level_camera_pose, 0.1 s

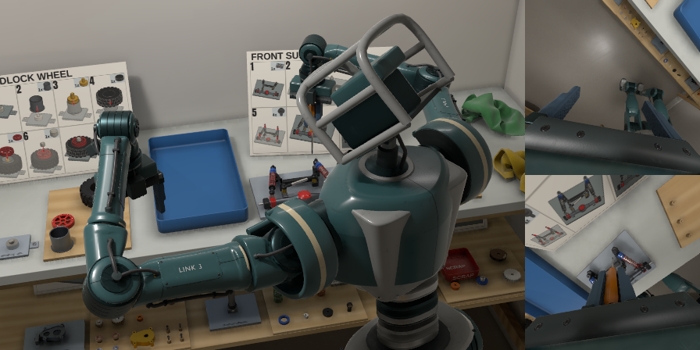R 96 1030 1686, 0 100 0, 94 0 -35, 20. L -283 905 1139, 0 100 0, 79 0 62, 110. Base. Camera 1213, -2 58 81, 100 3 0
R524757671500600500594500465020 L429726535500600500579500562110 B500500500

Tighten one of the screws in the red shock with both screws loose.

R526759672500600500600500495015
